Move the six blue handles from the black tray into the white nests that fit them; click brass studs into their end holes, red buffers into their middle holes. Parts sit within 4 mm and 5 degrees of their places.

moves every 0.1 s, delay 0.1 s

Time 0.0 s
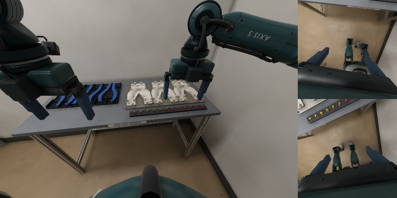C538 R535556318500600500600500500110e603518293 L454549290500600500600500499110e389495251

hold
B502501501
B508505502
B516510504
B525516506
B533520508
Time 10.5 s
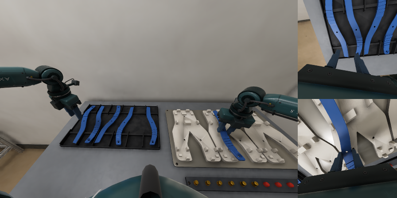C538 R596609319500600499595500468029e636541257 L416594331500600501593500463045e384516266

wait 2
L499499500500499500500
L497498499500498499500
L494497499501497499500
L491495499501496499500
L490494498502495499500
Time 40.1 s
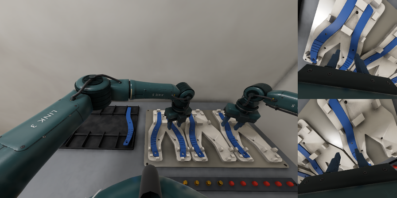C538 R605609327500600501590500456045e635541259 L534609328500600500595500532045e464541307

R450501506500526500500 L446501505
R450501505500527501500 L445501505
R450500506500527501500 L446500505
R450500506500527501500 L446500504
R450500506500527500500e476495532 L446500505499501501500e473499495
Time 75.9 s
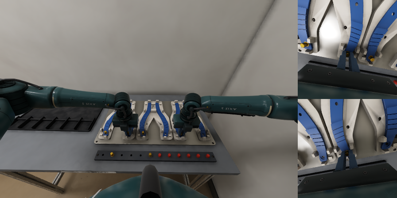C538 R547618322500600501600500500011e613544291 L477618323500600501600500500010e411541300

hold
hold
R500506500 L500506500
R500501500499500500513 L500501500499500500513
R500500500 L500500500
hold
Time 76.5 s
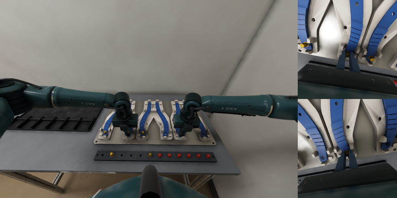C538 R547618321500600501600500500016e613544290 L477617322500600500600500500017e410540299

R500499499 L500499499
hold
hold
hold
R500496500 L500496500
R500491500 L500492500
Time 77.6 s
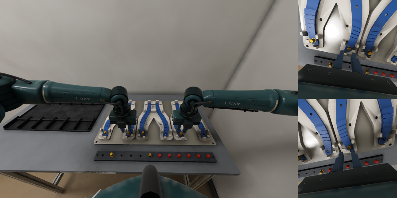C538 R543610319500600501600500500024e613540291 L476609320500600500600500500023e408536298

R463498478e475497518 L486498479
R461501476e472498519 L485501476
R460501476 L485501475499499500500
R460500476 L485500475
R460500476 L484501476
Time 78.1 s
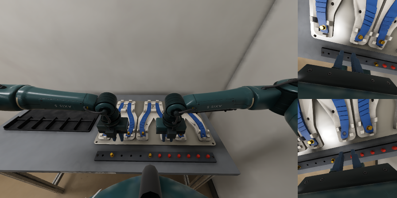C538 R524610307501600501600499500024e599540300 L469609308501600500600499501023e400535291

R462500477 L485500477
R467501480 L487500480
R477501485 L491500485
R485500491 L495500491
R493500496 L498500496
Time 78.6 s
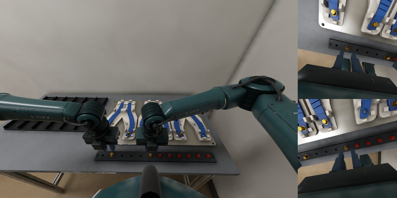C538 R507610296501600501600499500024e581542306 L462609297501600500600499501023e392536284

R498500499
hold
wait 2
R500503500 L500503500
R500508500 L500508500
R501514501 L501514500
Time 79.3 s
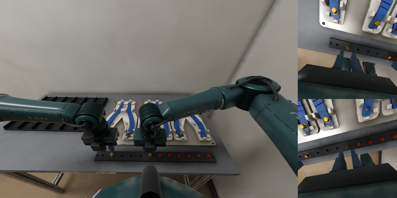C538 R506610296500600501600500500024e579542307 L462610297500600500600500501023e391536283

R501519501 L501519500
R501522500 L501522500
R500522499 L501522500
R500516500 L500516500
R500509501 L500509500
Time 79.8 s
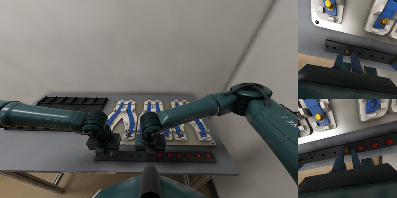C538 R506620296500600500600500500024e579548307 L462619297500600500600500501023e393541285

R500504500 L500504500
hold
hold
R500500500500500500477 L500500500500500500477
hold
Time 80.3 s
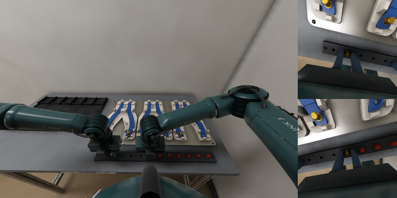C538 R506622296500600500600500500024e578549307 L462622297500600500600500501023e393543286

hold
hold
hold
hold
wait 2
R500494500 L500494500
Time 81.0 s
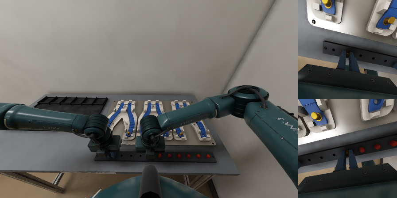C538 R506623296500600500600500500011e578549307 L462622297500600500600500501010e393543286

R501487500 L500487500
R502478501 L501478500
R504473501 L504473501
R513476504 L512476505e509484508
R524484508 L522484508
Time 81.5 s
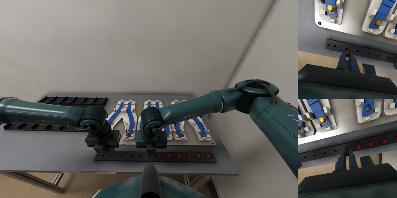C538 R508613296500600501600500500011e580544307 L464612297500600500600500501010e392539285

R536492513 L533492512
R545497515e543492482 L541498515
R549500516 L544501516501500500500
R549500517 L545500516
R548500517 L545499517
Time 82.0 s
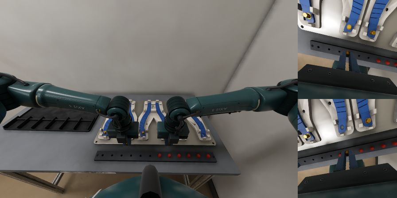C538 R529609304500600500600500500011e601540299 L483609305500600500600500501010e409535298

R548500517 L544500517
R549500517 L544501516
R549500516 L544500516e544501511
R548500516 L545499516
R547500516 L544500516
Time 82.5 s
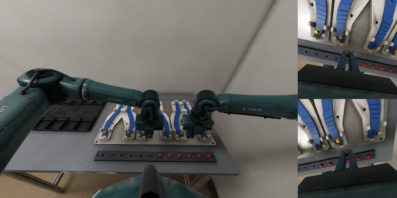C538 R555609313500600500600500500011e621540282 L507609314500600500600500501010e433537307

R545500515 L542500515
R540500514e514499479 L537500514
R529500510 L526500510
R518500506 L516500506
R508500503 L507500503
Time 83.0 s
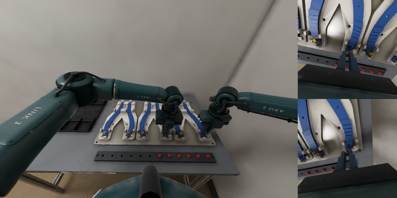C538 R575610320500600500600500500011e630541270 L526610321500600500600500501010e453540309

hold
hold
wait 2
R500503500 L500503502
R499507501 L499507503
R499512501 L499512503
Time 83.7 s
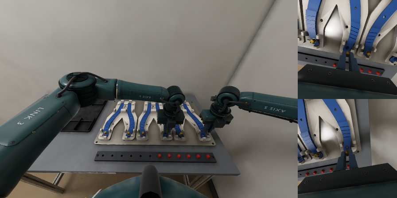C538 R577610321500600500600500500011e630541269 L527610322500600500600500501010e455540309

R500515501 L500515503
R500514500 L500514501
R500511500 L500511500
R500508500 L500507500
R500506500 L500506500
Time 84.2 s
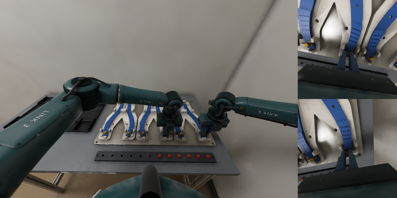C538 R577617321500600500600500500011e630543271 L527617323500600500600500501010e456544308

R500504500 L500504500
R500503500 L500504500
hold
hold
L500500500
L500496500
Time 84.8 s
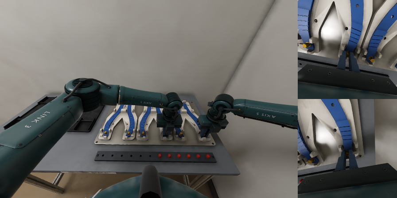C538 R577619321500600501600500500011e629544271 L527618323500600500600500501010e456545309

L500487500
L500480500
L500482500
L500489500
L500494500
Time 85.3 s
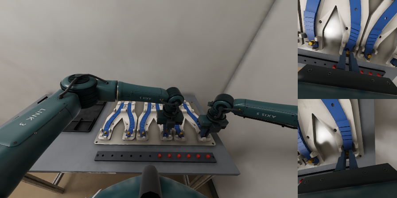C538 R577619321500600501600500500011e629544271 L527611323500600500600500501010e455541309

hold
hold
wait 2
L500503500
L500507500
L500512500
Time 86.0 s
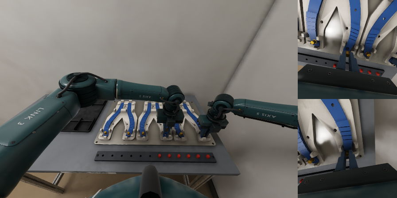C538 R577619321500600501600500500011e629544271 L527610323500600500600500501010e455541309

L500515500
L500514500
L500511500
L500507500
L500506500
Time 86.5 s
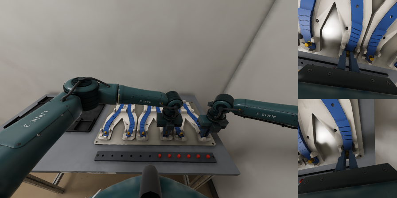C538 R577619321500600500600500500011e629544271 L527617323500600500600500501010e456544308

L501504500
L501503500
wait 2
R500502500 L500503500
R500504500 L500504500
R500507500 L500507500
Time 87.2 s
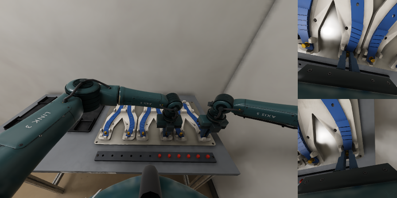C538 R577619321500600501600500500011e629544271 L527618323500600500600500501010e457545308

R500510500 L500510500
R500512500 L500511500
R500512500 L500511500
hold
L500512500
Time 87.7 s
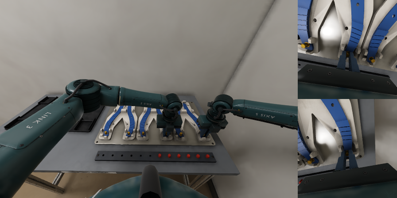C538 R577619322501600501600499500011e630544272 L527619324500600501600500501010e457546309

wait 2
R500506500 L500506500
R500501500 L501501499
R500500500 L501500499
R500500500499500500513 L501500499500500500513
Re500495502
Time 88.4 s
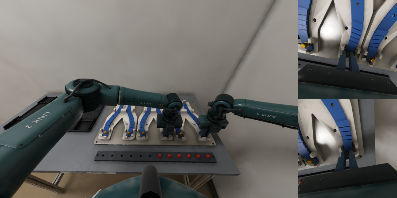C538 R577619321500600501600500500011e629544271 L527618323500600500600500501010e456545308

hold
R500499500
hold
hold
hold
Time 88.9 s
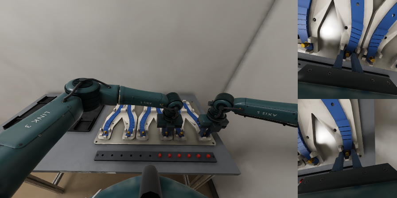C538 R577618321500600500600500500024e629542271 L527618323500600500600500501023e456545308

hold
R500497500 L499497500
R500492500 L499492500
R499485499 L500485499
R499480496 L500481496
R498482488 L500484489
R496489479 L500489479
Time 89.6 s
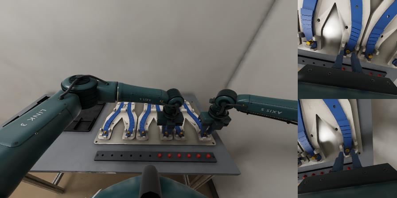C538 R576611320500600500600500500024e631540269 L527611321500600500600500501023e455541309

R494495469 L501495469
R492499462 L501499462
R492501461 L501501461e504493499
R492501465e506499484 L500500465e504494500
R495500475 L500500474
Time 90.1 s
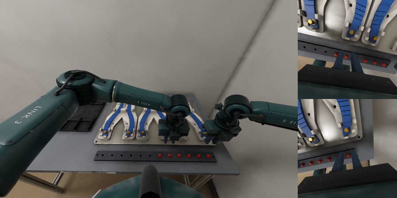C538 R573608304501600500600499500024e634540261 L528608305500600500600500501023e455537308

R497500485 L501500484
R498502492 L501502493
hold
R500500500
hold
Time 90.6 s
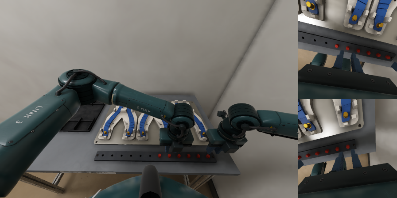C538 R572609296501600500600499500024e635541258 L528609297500600500600500501023e457538308

hold
R500503500 L500503500
R501508500500500501500 L500507500
R501515501 L501514500
R501520501 L502520500
R501522500 L501523500
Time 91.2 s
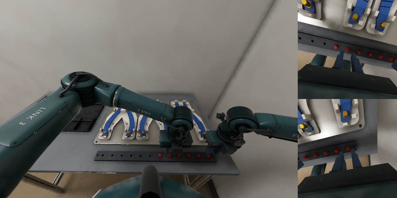C538 R572614296500600500600500500024e635542258 L528614297500600500600500501023e457540308

R501522500 L500522500
R500516500 L500516500
R500510500 L500510500
R500505500
L500501500
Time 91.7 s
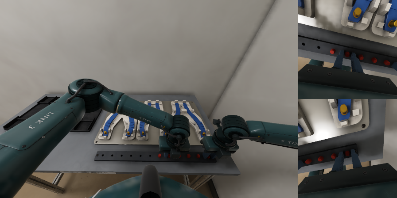C538 R572623296500600500600500500024e635545260 L528622297500600500600500501023e458545308

hold
R500500501500500500477 L500500500500500500477
hold
hold
hold
hold
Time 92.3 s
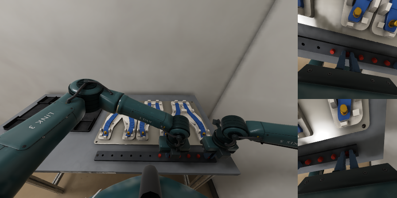C538 R572623296500600500600500500012e635545260 L528622297500600500600500501012e459545308

hold
R500494500 L500495500
R500487500 L500487500
R500477500 L499477501
R498471503 L497472503
R495475511 L490476511
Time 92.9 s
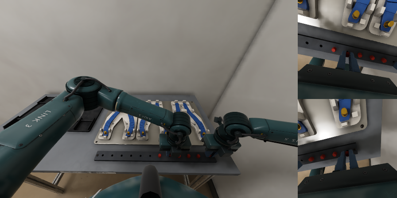C538 R572617296500600500600500499012e635543259 L528617298500600500600500501012e458542308

R492484519 L482483520
R488492529e488493527 L474492529
R485497536e482494534 L468497536
R484500538e480496534 L465500539
R484500538 L465500539
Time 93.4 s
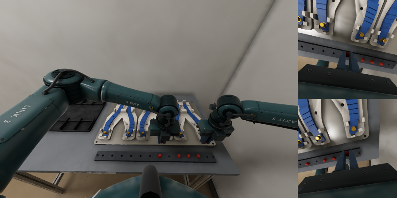C538 R566609310500600499600500500012e628539273 L515609312500600500600500501011e441538308

R484499538 L466500539
R484500538 L465500539
R484500539 L465501539
R484500539 L465500539
R484500538 L466500539
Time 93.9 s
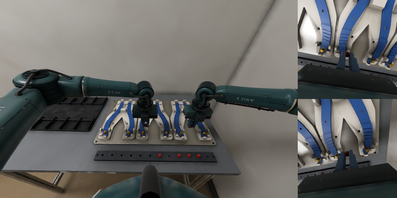C538 R558609329500600499600500500012e618539285 L498608331500600500600500501011e429538306

R484500538 L466499539
R485500536 L467500536
R486500532 L471500532500500500500
R490500523 L479500524
R495500514 L487499515
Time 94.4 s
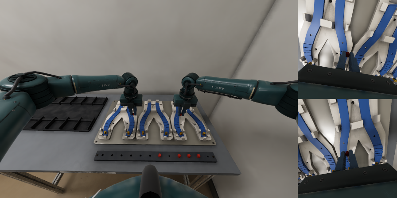C538 R550609348500600499600500500012e603541297 L480609350500600500600500501011e423539304

R498500507 L494500507
L499500502
hold
hold
hold
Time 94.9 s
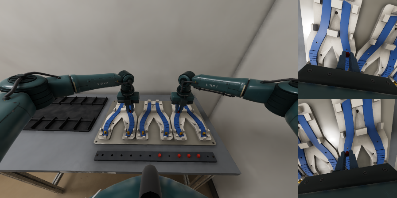C538 R548609352500600500600500500012e600541299 L476609354500600501600500501011e422540304

R500503500 L499503499
R500507500 L499507499
R500512499 L499512499e500503500
R500516499 L499516499e501503501
R501515500 L499515499e501505500
R500511500 L500511499
